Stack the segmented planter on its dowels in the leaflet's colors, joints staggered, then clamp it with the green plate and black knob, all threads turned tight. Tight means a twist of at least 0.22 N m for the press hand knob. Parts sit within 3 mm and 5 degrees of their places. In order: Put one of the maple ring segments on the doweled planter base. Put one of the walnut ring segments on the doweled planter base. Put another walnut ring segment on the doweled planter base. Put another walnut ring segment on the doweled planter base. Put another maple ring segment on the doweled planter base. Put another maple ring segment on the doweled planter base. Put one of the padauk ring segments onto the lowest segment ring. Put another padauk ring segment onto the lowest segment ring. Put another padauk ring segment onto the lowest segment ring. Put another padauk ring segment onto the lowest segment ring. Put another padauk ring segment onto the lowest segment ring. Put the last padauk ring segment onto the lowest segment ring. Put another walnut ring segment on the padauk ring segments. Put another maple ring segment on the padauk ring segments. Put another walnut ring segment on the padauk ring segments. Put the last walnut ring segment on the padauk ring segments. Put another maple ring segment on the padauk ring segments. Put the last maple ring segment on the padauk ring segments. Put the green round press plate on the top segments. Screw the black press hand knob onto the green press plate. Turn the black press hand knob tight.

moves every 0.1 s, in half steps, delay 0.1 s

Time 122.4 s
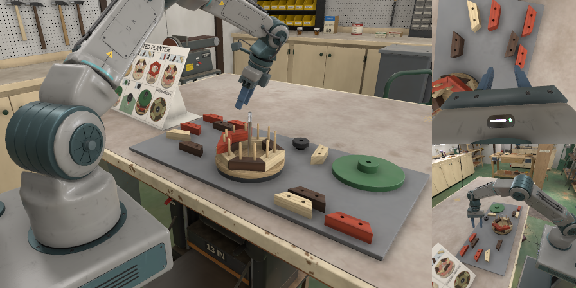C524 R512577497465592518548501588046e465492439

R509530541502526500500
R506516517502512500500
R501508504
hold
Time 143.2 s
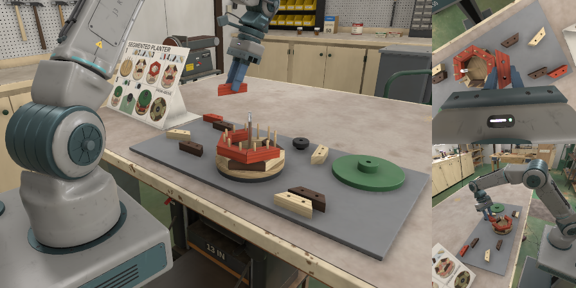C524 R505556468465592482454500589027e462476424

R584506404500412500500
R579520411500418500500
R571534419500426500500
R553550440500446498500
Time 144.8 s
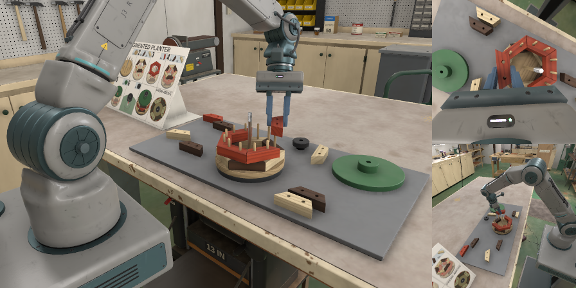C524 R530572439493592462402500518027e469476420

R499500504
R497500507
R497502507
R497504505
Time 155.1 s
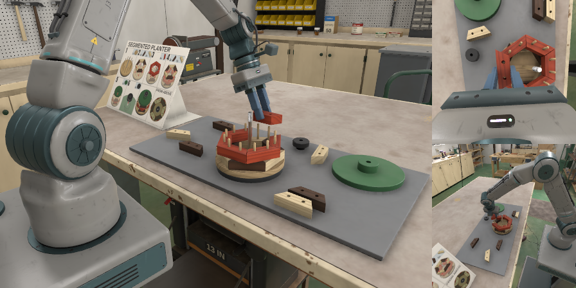C524 R524572455530592475435500424027e457469416

R496508501
R498510500
R500514500
R500520500
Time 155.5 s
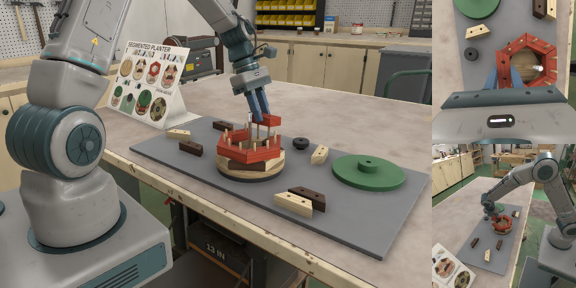C524 R524573455530592475435500424027e457469417

R500532500
R500542500
R500544498
R500538498
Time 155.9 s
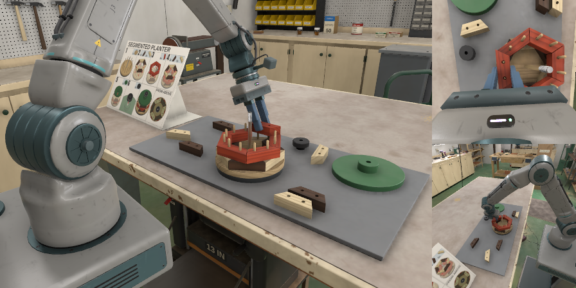C524 R524581455530592474435500424027e459471420

R500524500500498500500
R500514500
hold
hold
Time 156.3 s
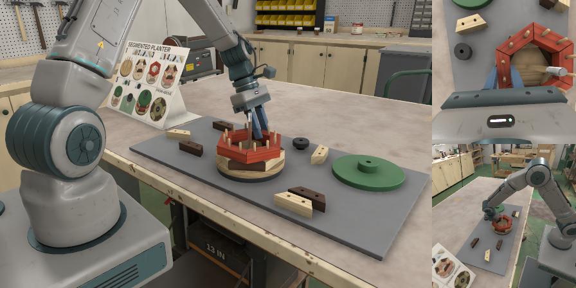C524 R524585455530592475436500423027e460474422

R500500500
hold
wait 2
R500500500500500500511
hold
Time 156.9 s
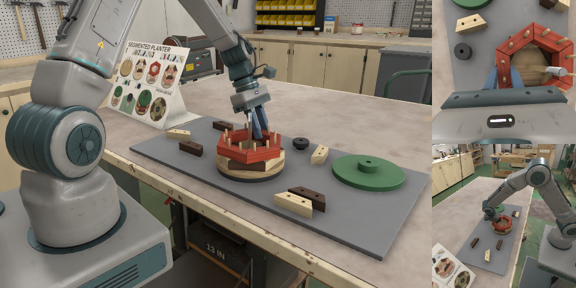C524 R524585455530592474436500423028e460474422

hold
hold
R500490500
R500464500
R500440498
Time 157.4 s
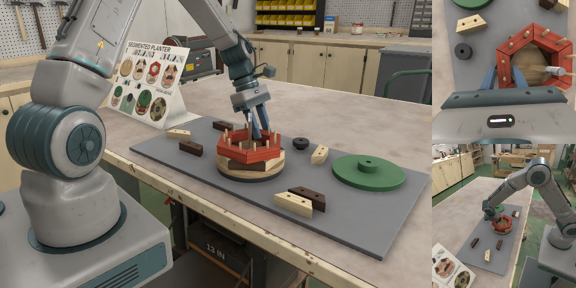C524 R524584455530592474436500423038e460473422

R500430498
R497442505
R492468518500502502500
R482492539500504502500
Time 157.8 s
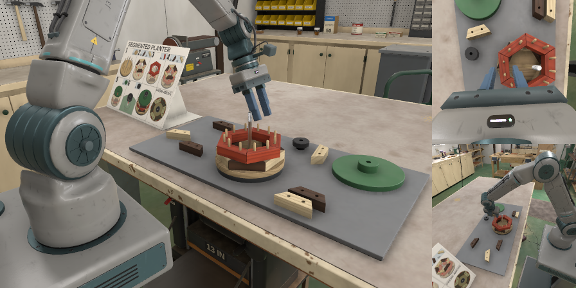C524 R523571456530592475436500423038e457469416

R467500566503504503500
R454502590505506505500
R445500606505508505500
R443506615505508505504
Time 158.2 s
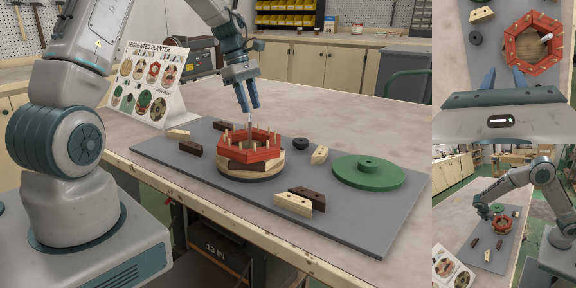C524 R516571471526593476433500426038e457472421

R441518617506506507500
R442532613506508507504
R446548603505508505500
R455554587505506505500
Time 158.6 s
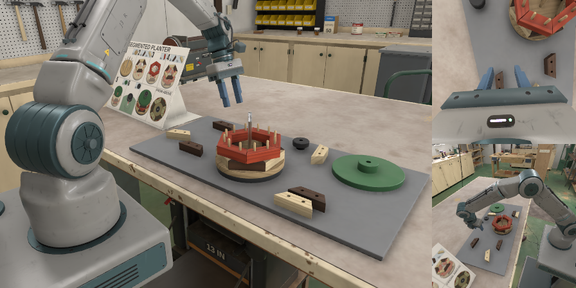C524 R504575495521595478429499430046e456482434

R468544562
R483528536504502501500
R493514514
R498508502
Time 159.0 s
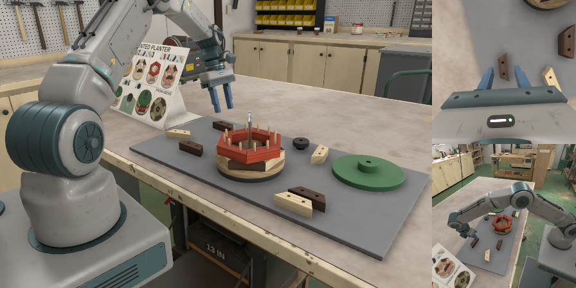C524 R498583507519596480427500432046e456494444

hold
hold
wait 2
R500512502500498500500
R499528504
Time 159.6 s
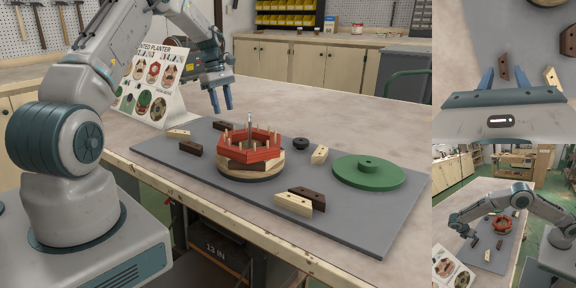C524 R498584507519596480427500432046e456494444

R499544504500498500500e497522515
R500550502e497524517
R500546502500498500500
R500538500
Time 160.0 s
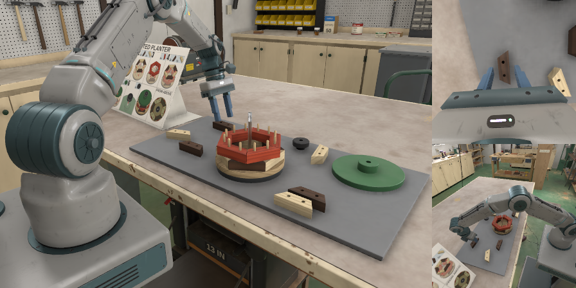C524 R498592508519596480428500431046e456498447

R500524500
R500512500500500500472
R500504500
hold
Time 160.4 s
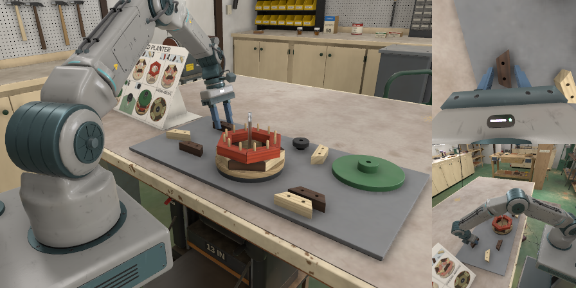C524 R498598508519596480428500430044e456501448

hold
hold
R500490500
R500478500
R500454500
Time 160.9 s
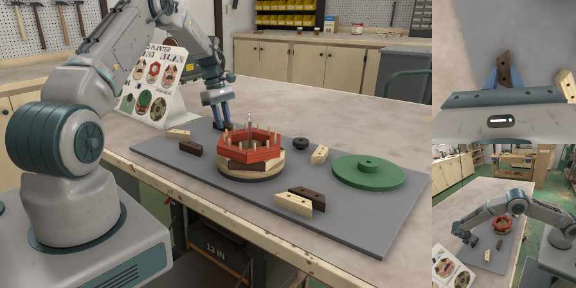C524 R498597508519596480428500430027e456500448

R500436498500502500500
R501420485500512500500
R503416467498524500500
R505418438498546500500
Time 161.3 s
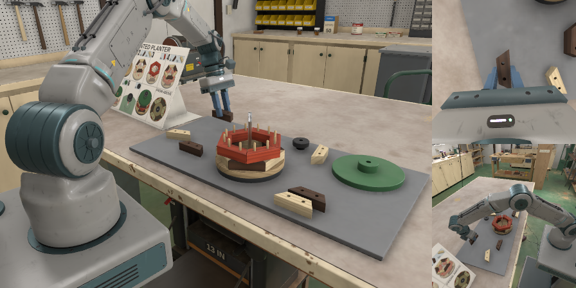C524 R498585507519596480426500433027e456494445

R507430410500568500500
R507452390500584500500
R509470379498594500500
R508488376498596502500
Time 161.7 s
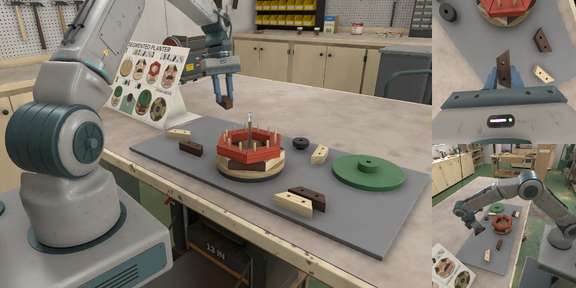C524 R499571490508596474404501471027e455482434

R508496376498596502500e499452445
R507500382498590500500
R505500399498580500500
R505500425498558500500
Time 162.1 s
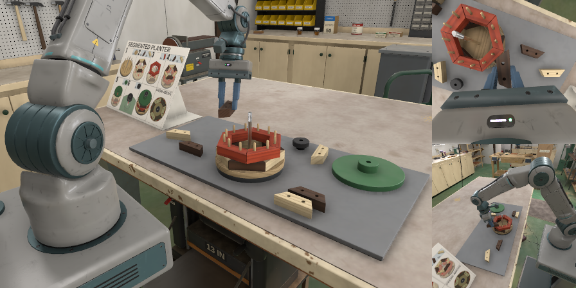C524 R501569465489596475408500538027e454471422

R504500452500536500500
R502504479500518500500
R501508494
R500508500
